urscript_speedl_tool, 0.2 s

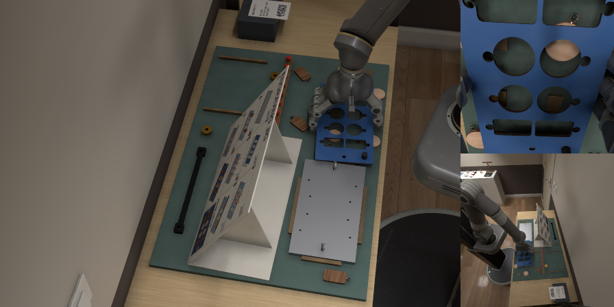R 239 1445 1250, -1 100 0, -99 -1 13, 139, tips 0 -83 176, 30 79 178, 0 79 178, -30 79 179. Base. Camera 1487, -3 78 62, 100 4 0

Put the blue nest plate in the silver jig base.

speedl(in_tool([0.004, -0.001, -0.044, 0.00, 0.00, 0.00]), a=5)
rq_move(47)
set_thumb([0.000, 0.000, 0.000])
set_index([0.000, 0.000, 0.000])
set_middle([0.000, 0.000, 0.000])
set_ring([0.000, 0.000, 0.000])
set_base([0.000, 0.000, 0.00])
